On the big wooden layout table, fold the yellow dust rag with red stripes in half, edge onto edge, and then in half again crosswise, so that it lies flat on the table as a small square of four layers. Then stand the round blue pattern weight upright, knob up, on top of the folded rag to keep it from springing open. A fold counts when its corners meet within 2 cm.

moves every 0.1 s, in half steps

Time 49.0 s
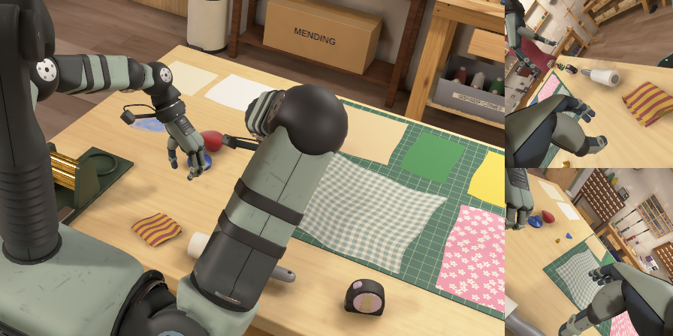C538 R534687486500600500543499590080t513490603i518589604m503590605r489590602e529601403 L487714523497600502415497553034t513484604i519437605m505437605r492467556e423641486

L499496528500462494500t500501500m500499500
L499498528500464494500
L501498530500462494500
L499498530500462494500
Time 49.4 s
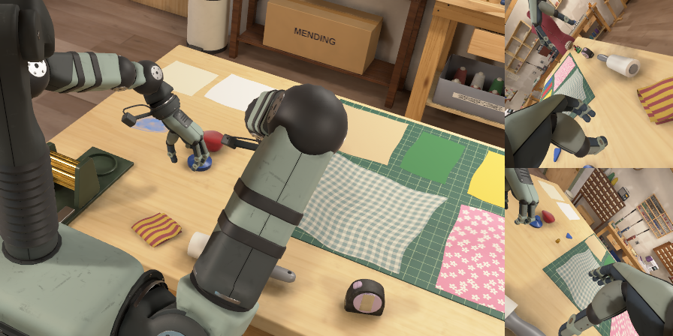C538 R534687486500600500543499590080t513490603i518589604m503590605r489590602e529601403 L487713530501600501404501528036t512485604i519437606m505436605r492467556e419642487

L499498530500462492500
L501498528500462492500
L501500528500462492500
L499500528500464494500
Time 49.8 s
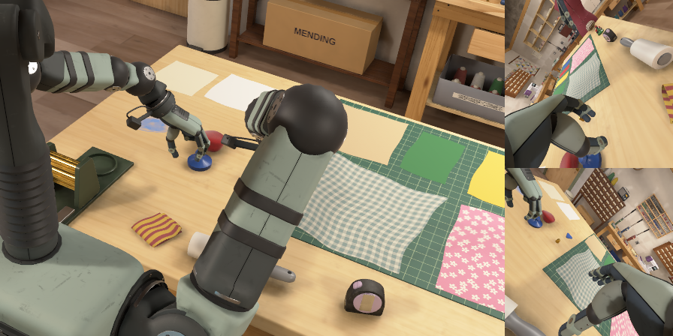C538 R534687486500600500543499590080t513490603i518589604m503590605r489590602e529601403 L487714537506600501400506501036t512485604i519437606m505436605r492467556e415642487

L499498530502462494500
L501498530502462492500e490512506
L501500532500462492500e492518506
L499504538500462494500
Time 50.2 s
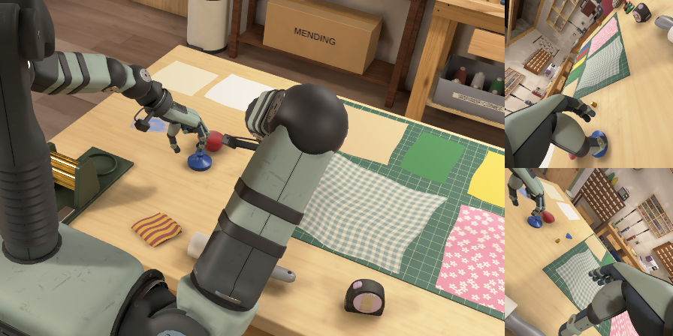C538 R534687486500600500543499590080t513490603i518589604m503590605r489590602e529601404 L487714544511599503404511474036t512485604i519437606m505436605r492467556e413643488

L500508542502464494500
L500512548504464496500
L500516554504462496500
L500516554504462496500
